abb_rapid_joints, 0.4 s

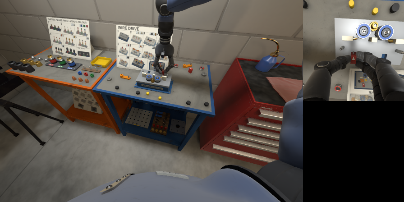R joints 124 26 -125 104 -66 26 93, 755 -134 93, -4 -2 -100, 33 94 -3, 10, tips 0 -18 176, 15 16 178, -15 15 178. Torso joints 605. Base. Camera 133 -10 535, 63 -4 -77, -7 -100 0
MoveAbsJ [123.6,25.7,-125.3,104.2,-66.2,25.9,93.3], vmax, fine, tool0;
g_MoveTo 10.4;
Set_thumb [0.0,-17.6,175.8];
Set_index [15.2,15.6,177.5];
Set_middle [-15.2,15.1,177.9];
Set_torso [604.9];
Set_base [0.0,0.0,0.0];

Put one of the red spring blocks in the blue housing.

MoveAbsJ [123.3,28.4,-124.5,106.9,-63.8,22.2,94.7], vmax, fine, tool0;
g_MoveTo 0.0;
Set_thumb [0.0,-5.3,170.9];
Set_index [15.2,7.5,174.8];
Set_middle [-15.2,5.2,174.0];
